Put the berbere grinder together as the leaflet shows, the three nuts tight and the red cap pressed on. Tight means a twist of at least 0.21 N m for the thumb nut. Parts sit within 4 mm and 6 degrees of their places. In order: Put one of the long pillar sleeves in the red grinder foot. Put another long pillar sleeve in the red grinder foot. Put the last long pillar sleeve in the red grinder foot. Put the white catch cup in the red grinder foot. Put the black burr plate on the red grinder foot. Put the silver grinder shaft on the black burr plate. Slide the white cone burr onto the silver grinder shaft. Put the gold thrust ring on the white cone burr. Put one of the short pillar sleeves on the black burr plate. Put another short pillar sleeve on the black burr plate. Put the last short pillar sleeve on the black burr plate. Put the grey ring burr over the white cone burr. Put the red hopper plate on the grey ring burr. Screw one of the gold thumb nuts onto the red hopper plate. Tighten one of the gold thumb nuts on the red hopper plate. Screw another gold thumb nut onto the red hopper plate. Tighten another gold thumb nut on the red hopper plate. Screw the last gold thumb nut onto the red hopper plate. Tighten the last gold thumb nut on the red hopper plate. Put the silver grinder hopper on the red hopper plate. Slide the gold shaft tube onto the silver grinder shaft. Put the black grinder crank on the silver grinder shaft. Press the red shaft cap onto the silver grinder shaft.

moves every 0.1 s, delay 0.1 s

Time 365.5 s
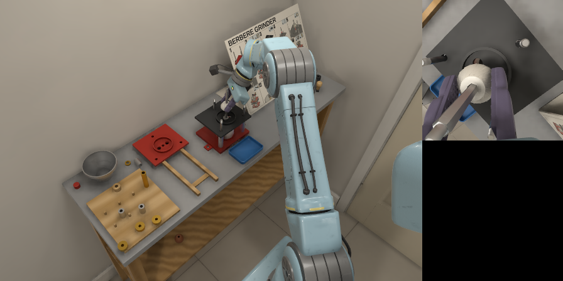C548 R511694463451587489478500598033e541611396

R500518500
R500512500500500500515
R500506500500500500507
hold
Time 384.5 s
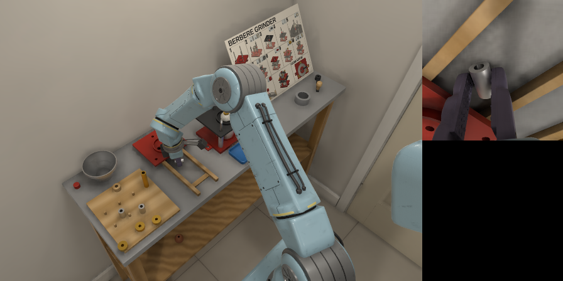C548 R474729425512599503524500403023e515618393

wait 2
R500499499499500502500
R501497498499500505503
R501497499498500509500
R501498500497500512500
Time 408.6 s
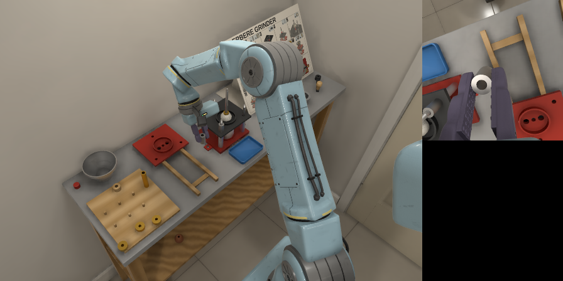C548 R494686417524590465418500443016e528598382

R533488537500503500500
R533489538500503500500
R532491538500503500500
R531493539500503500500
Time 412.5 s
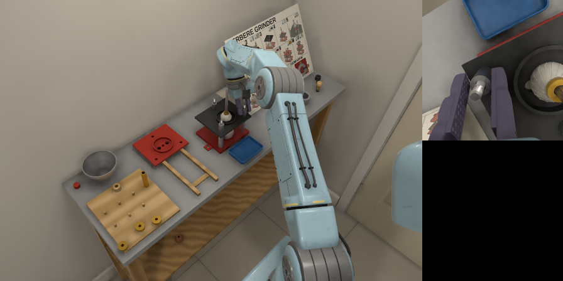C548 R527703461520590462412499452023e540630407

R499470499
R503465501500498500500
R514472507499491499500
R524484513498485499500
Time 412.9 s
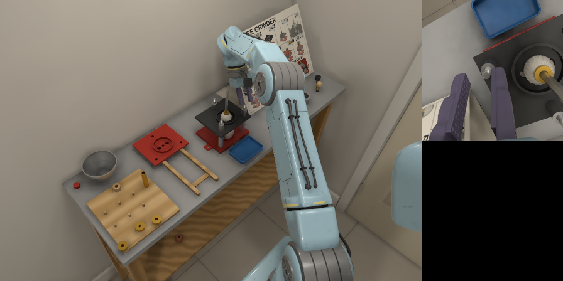C548 R528689461521591463413499450023e539624404

R529497516498482499500
R530503515499481498500
R531506515499481498500
R531508516498481498540
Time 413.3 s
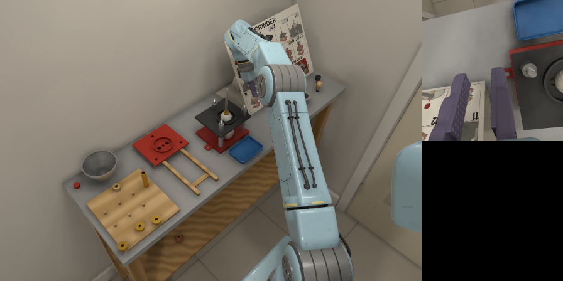C548 R540688468532589468430500428023e541627405

R530510516498482498540
R529510517499481498540
R529510516500481498540
R530511516500481498500e516504504
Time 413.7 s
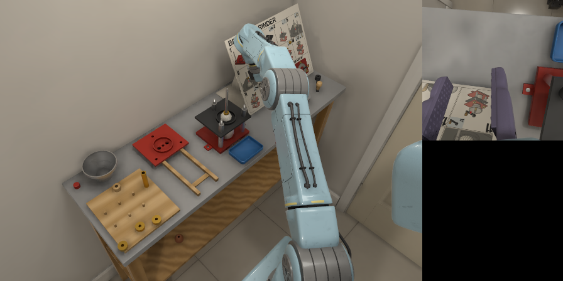C548 R553692475542588476453499412049e544631408

R529511516500482498500
R529512517500482498500
R528513517500482498500
R529514516500482498500
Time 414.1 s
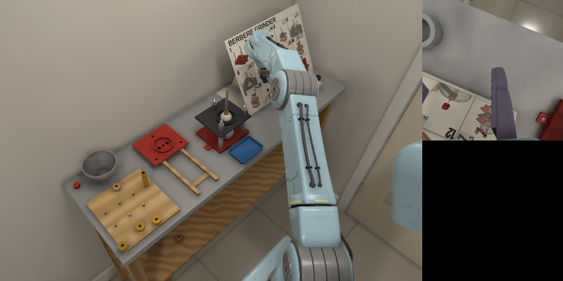C548 R566697482550586489480499402070e550634409

R530514517500481498500
R529514517500481498500
R528515517500482498500
R528516517501481498500
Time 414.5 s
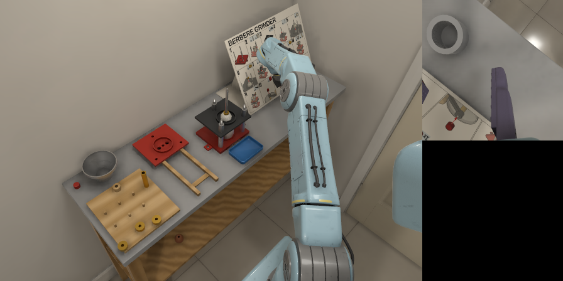C548 R579704490553585503507498400070e557636410

R529516517501481498500
R528517516501482498500
R525517515501484499500
R521516513501485499500
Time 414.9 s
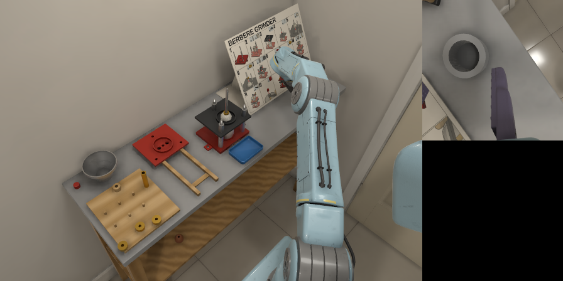C548 R591711497553583518535498406070e565640411

R515514509501489499500
R510513506501493499500
hold
R502501501
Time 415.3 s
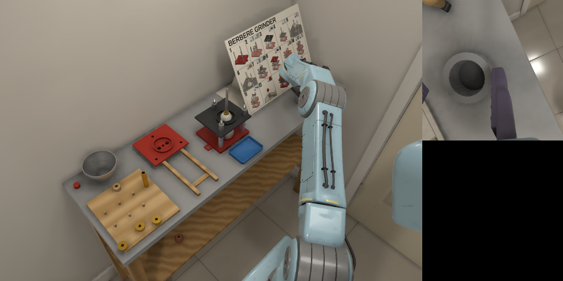C548 R597717501551582526548499412070e570644411

R500500500e504501499
hold
hold
R499505500
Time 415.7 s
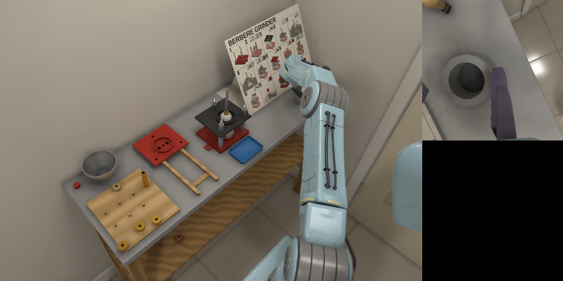C548 R597717501551582527548499412070e572645411

R500511500
R500516500
R500515500
R499512502
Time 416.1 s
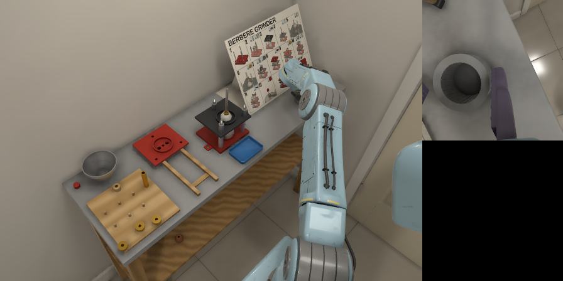C548 R597722501551582527548499412070e571648412

R499508503
R499504502
hold
hold
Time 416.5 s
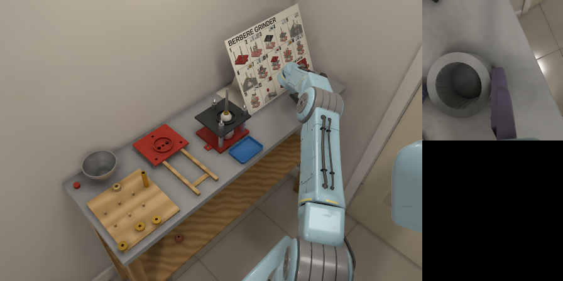C548 R597725501551582527548499412070e571651412

R500500500500500500460
R500500500500500500460
R500500500500500500460
R500500500500500500460
R500500500500500500490
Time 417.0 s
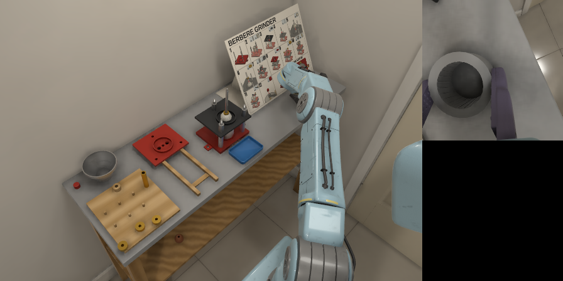C548 R597725501551582527548499412058e571651412

R500500500500500500490
R500500500500500500490
hold
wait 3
R500491500
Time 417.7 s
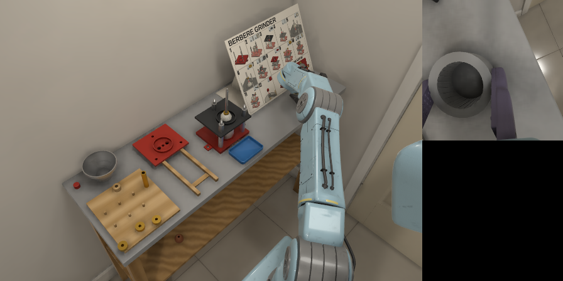C548 R597725501551582527548499412058e571651413

R499481499
R491472494
R480468488
R471467483
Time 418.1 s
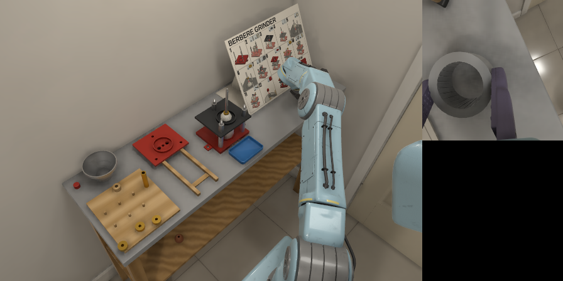C548 R595718500551582527548499412058e570645411

R466466480
R463467478e487460485
R463469478e487464484
R463470478
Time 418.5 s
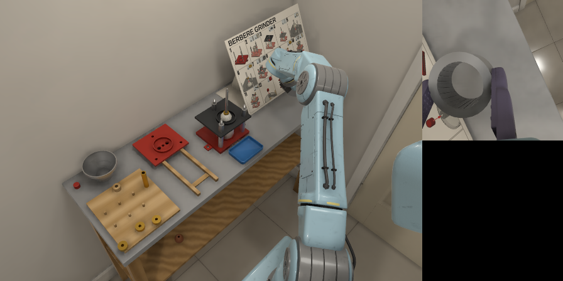C548 R581704492551582527548499412058e565626405

R461470477
R461471477
R462472477
R462472478
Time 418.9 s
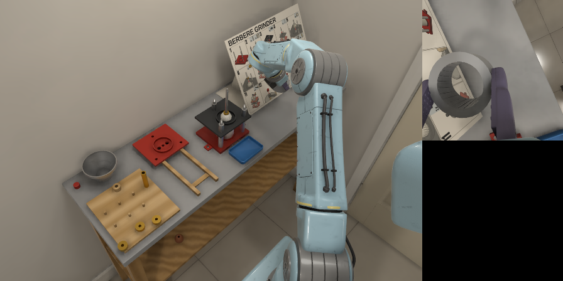C548 R565691482551582527548499412058e557612397

R460471477
R461473477e484480483
R461474477e485482483
R460474476e482483483
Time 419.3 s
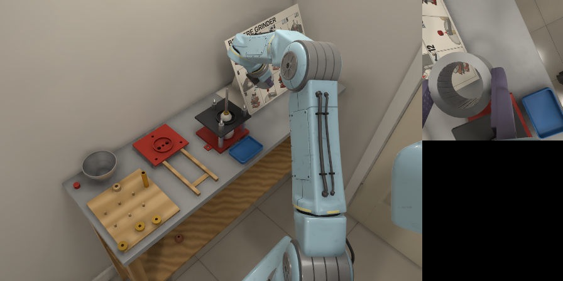C548 R548679472551582527548499412058e549602389

R460476476500501500500e481485484
R459477476e481487484
R460481476
R461489477
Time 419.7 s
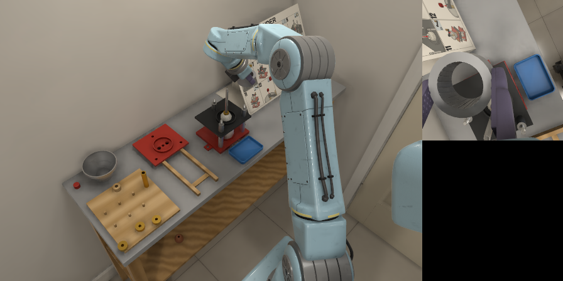C548 R531668461551582526547499412058e541595382

R465500479
R480515488
R493527496
R500533501
